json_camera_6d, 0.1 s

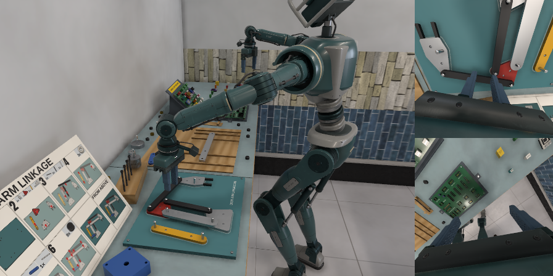R 243 -409 1858, 1 91 42, 61 -34 72, 110. L -121 152 1048, 1 91 42, -46 38 -80, 32. Base. Camera 652, -1 -91 -42
{"right": {"position": [0.243, -0.409, 1.858], "rotation": [-0.793, -0.248, 0.557, 0.609, -0.340, 0.716], "gripper": 0.110}, "left": {"position": [-0.121, 0.152, 1.048], "rotation": [0.887, 0.188, -0.422, -0.462, 0.377, -0.803], "gripper": 0.032}, "base": [0.000, 0.000, 0.000]}

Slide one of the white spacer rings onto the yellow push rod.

{"right": {"position": [0.243, -0.409, 1.857], "rotation": [-0.793, -0.247, 0.557, 0.609, -0.339, 0.717], "gripper": 0.110}, "left": {"position": [-0.120, 0.152, 1.047], "rotation": [0.887, 0.188, -0.421, -0.462, 0.374, -0.804], "gripper": 0.032}, "base": [0.007, -0.016, -0.092]}
